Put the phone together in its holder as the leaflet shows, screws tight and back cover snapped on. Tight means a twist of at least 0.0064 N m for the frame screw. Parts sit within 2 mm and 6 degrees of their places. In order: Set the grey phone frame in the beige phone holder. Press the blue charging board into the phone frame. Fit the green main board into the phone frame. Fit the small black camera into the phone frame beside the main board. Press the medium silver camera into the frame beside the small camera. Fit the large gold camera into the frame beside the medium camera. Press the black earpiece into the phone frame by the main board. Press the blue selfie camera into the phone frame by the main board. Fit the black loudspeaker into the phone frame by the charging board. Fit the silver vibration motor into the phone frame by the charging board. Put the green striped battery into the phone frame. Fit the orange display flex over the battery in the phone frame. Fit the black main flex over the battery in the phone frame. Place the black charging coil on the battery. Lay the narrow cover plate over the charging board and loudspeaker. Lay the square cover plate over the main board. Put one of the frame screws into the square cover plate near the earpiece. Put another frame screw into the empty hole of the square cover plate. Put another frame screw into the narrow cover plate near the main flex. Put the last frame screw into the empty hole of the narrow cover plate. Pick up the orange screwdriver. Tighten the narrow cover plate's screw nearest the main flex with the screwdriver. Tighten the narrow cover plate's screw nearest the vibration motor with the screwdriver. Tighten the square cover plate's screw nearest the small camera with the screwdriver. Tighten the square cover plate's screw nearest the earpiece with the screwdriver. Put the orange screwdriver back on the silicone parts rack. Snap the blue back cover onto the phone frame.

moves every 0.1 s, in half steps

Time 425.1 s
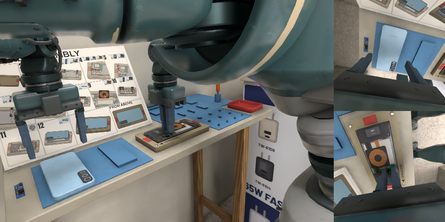C518 R497561392500600500561500421012e558509438 L440552355498600501579500561092e437491279

hold
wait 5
R500492500
R502486501
R510488507
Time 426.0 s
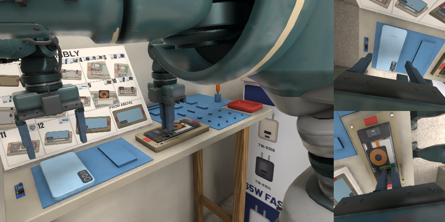C518 R497559392500600500561500421012e558508439 L440552355499600501579500561092e437491279

R519494512
R523496512
R525498514
R537500520
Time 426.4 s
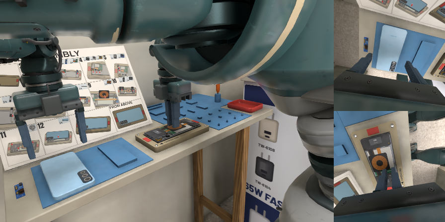C518 R502558395500600500561500421012e562508441 L440552355499600501579500561092e437491279

R551502525
R557502527
R556502529
R554502531
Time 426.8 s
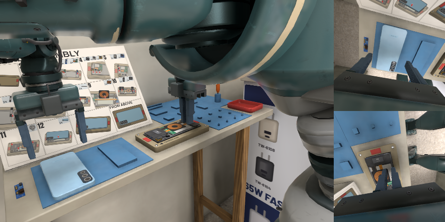C518 R513559400500600500561500421012e573508447 L440552355499600501579500561092e437491279

R554504531
R553504529
R553502529
R556502529
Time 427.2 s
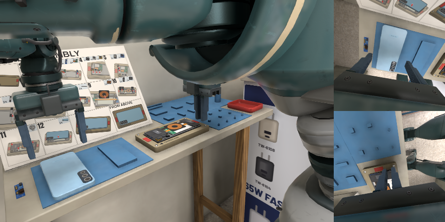C518 R524559407500600500561500421012e587507451 L440552355499600501579500561092e437491279

R557500530
R557500530
R556502532
R554502531
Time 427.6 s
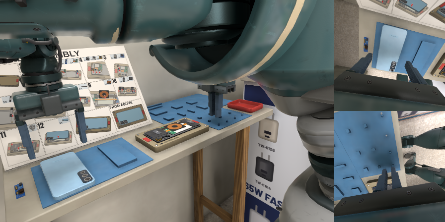C518 R535559412500600500561500421012e602506453 L440552355499600501579500561092e437491279

R556502532
R556500532
R553502529
R540506523
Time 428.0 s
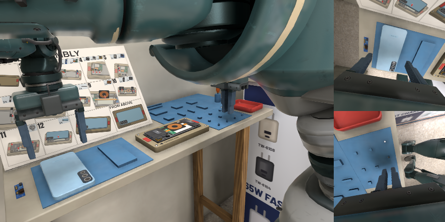C518 R547560419500600500561500421012e618504451 L440552355499600501579500561092e437491279

R530510517
R522512514
R520512513
R516510509
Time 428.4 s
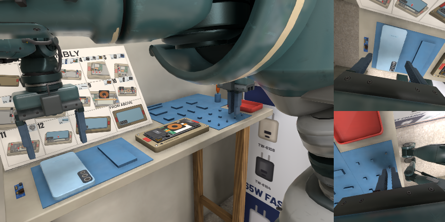C518 R553562423500600500561500421012e625503449 L440552355499600501579500561092e437491279

R508508503
R503508502
R503506502
hold
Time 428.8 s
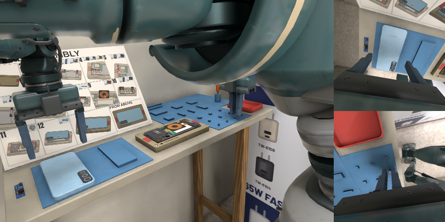C518 R555564424500600500561500421012e627503449 L440552355499600501579500561092e437491279

hold
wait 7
R500502500
R500504500
hold
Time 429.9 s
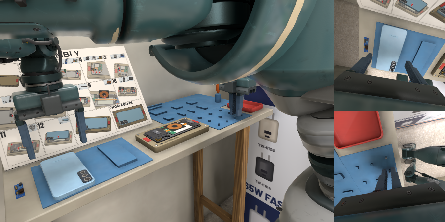C518 R555564424500600500561500421012e627503449 L440552355498600501579500561092e437491279

R501504498
hold
hold
R500502500
hold
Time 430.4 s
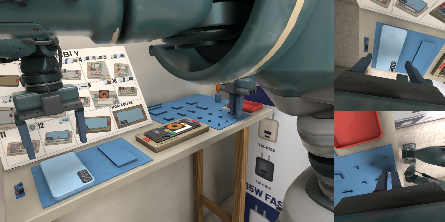C518 R555565424500600500561500421012e627504448 L440552355498600501579500561092e437491279

R500502500
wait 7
R500500500500500500488
hold
hold
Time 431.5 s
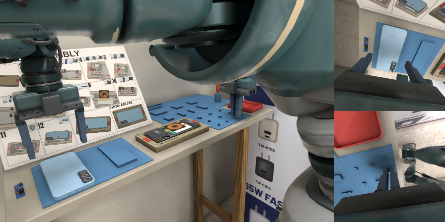C518 R555565424500600500561500421003e627504448 L440552355498600501579500561092e437491279

hold
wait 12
R500498500
R500496500
R500492500
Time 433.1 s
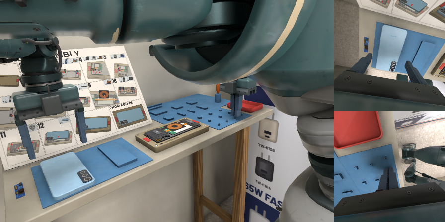C518 R555565424500600500561500421003e627504448 L440552355498600501579500561092e437491279

R500488500
R493486500
R487486498
R482486497
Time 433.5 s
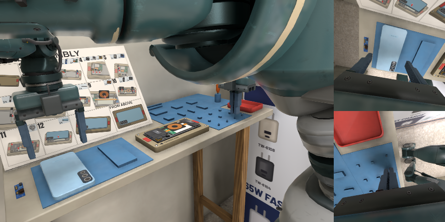C518 R554562423500600500561500421003e626503449 L440552355498600501579501561092e437491279

R482486497
R478490496
R472494494
R470496493
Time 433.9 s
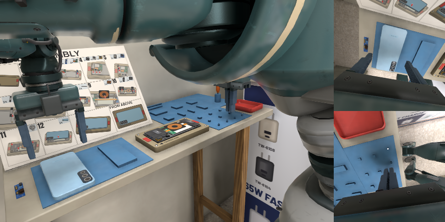C518 R549560422500600500561500421003e620503451 L440552355498600501579501561092e437491279

R468496493e460496510
R460498493
R450500490
R446500489
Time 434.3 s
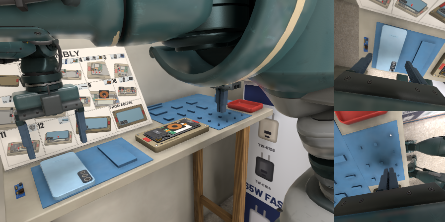C518 R541559421500600500561500421003e610504453 L440552355498600501579501561092e437491279

R446502489
R444500491
R443498490
R443498490
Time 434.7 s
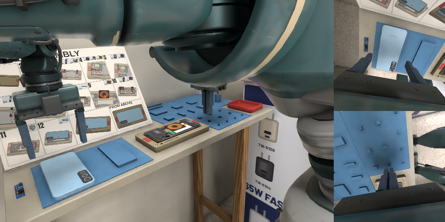C518 R530559419501600500561500421003e597505453 L440552355498600501579501561092e437491279

R442498491
R443498493
R449498492
R460502493
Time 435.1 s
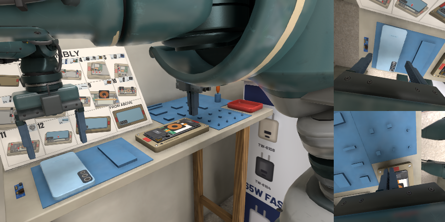C518 R517559417501600500561500421003e585506451 L440552355498600501579501561092e437491279

R471504496
R478506496
R481508496
R485506496
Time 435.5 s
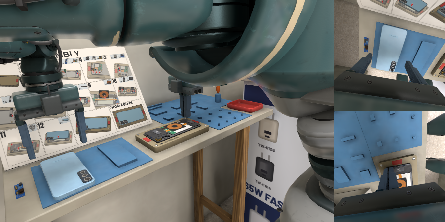C518 R511560416500600500561500421003e580506450 L440552355498600501579501561092e437491279

R491502498
R494502498
R494502498
hold
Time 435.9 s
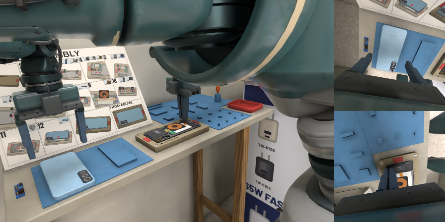C518 R510561415500600500561500421003e578507449 L440552355498600501579501561092e437491279

hold
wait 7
R498500499
R497500498
R495500496
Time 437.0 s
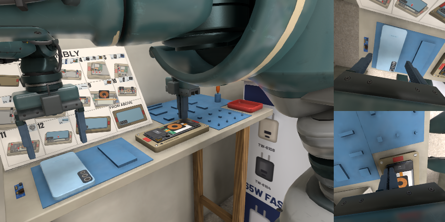C518 R509561415500600500561500421003e578507449 L440552355498600501579500561092e437491279

R494502495
hold
hold
R498502499
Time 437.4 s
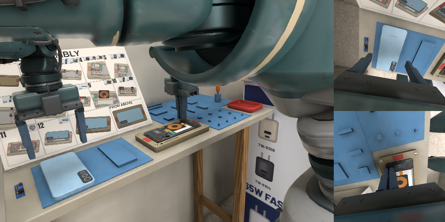C518 R508561414500600500561500421003e577507449 L440552355498600501579500561092e437491279

hold
R497502500
hold
hold
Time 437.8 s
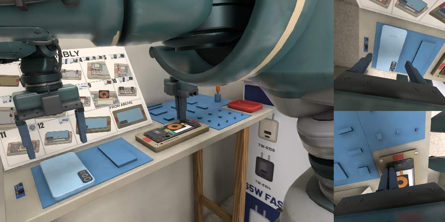C518 R508561414500600500561500421003e576507449 L440552355498600501579500561092e437491279

hold
R502502501
hold
R500502500
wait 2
R501500498
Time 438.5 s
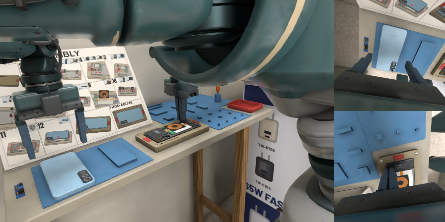C518 R508562415500600500561500421003e577507449 L440552355498600501579500561092e437491279

hold
R502502501
hold
hold
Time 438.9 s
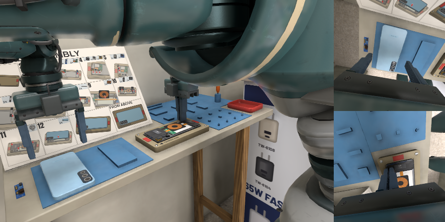C518 R508562415500600500561500421003e577507449 L440552355498600501579500561092e437491279

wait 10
R500502500
hold
hold
R501500498
R501502498
hold
R500500500
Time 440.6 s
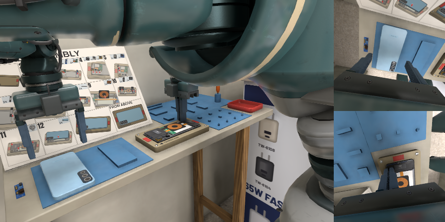C518 R508562415500600501561500421003e577507449 L440552355498600501579500561092e437491279

hold
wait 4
R500500500500500500514
R500500500500500500506
hold
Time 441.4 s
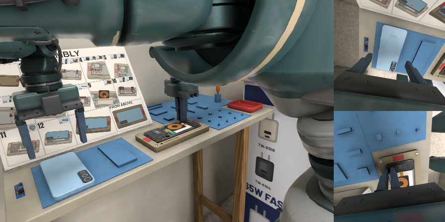C518 R508562415500600500561500421008e577507449 L440552355498600501579500561092e437491279

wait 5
R500498500
hold
R500496500
R500494500
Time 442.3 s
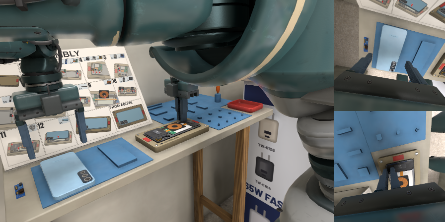C518 R508562415500600500561500421008e577507449 L440552355498600501579500561092e437491279

R500494500
hold
hold
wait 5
R500492500500500500504
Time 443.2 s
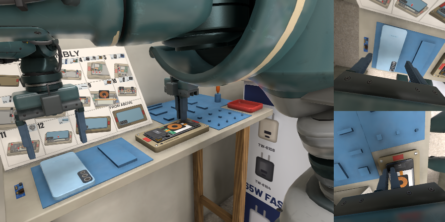C518 R508561415500600500561500421008e577507449 L440552355498600501579500561092e437491279

R502486501
R510488503
R521494506
R524496508
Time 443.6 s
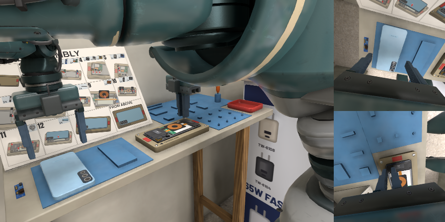C518 R510559415500600500561500421012e579506450 L440552355499600501579500561092e437491279

R527498510
R540500513
R552502517
R557502517
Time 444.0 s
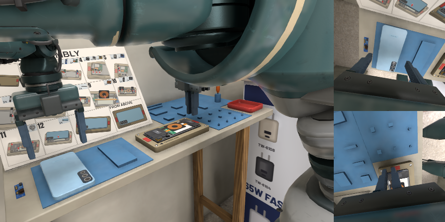C518 R519559418500600500561500421012e587505452 L440552355499600501579500561092e437491279

R558502516
R559502514
R561502515
R559502514
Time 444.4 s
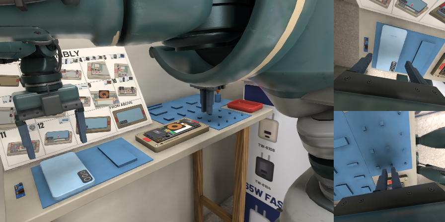C518 R531559421500600500561500421012e601505453 L440552355499600501579500561092e437491279

R559504514
R558504516
R558502519
R557500517
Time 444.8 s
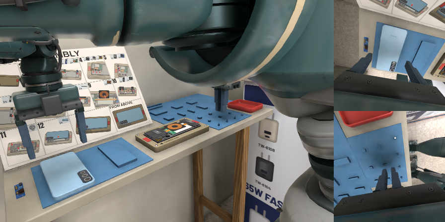C518 R544560425500600500561500421012e616504452 L440552355499600501579500561092e437491279

R556500515
R556500515
R555502513
R542506511
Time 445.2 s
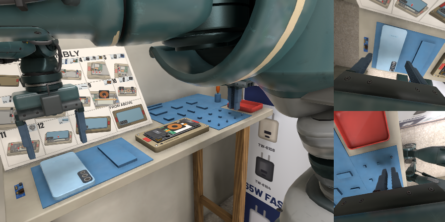C518 R556560428500600500561500421012e630501448 L440552355499600501579500561092e437491279

R531508508
R527510508
R524510508
R516510505
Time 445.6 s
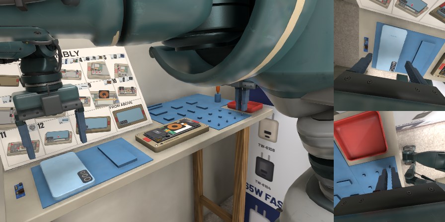C518 R562562430500600500561500421012e637500445 L440552355499600501579500561092e437491279

R506508502
R503508502
R503508502
hold
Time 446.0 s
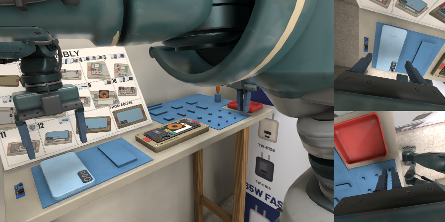C518 R563563430500600500561500421012e638501444 L440552355498600501579500561092e437491279

hold
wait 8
R500502500
R500504500
R500506500
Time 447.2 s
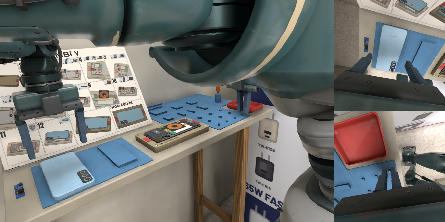C518 R563564430500600500561500421012e638501444 L440552355498600501579500561092e437491279

R500506500
hold
R500502500
R500502500
